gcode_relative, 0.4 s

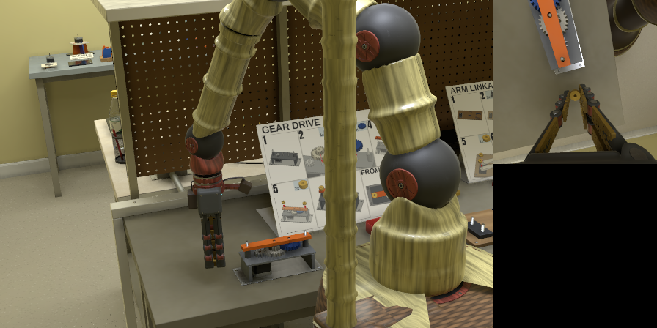R 485 203 66, 0 -1 -100, -93 36 0, 20. Base. Camera -763 663 783, 86 -38 -35, -42 -91 -5

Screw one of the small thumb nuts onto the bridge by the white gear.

G91 G1 X-0.9 Y-8.9 Z48.7 A0.6 B0.2 C45.0 S10.2
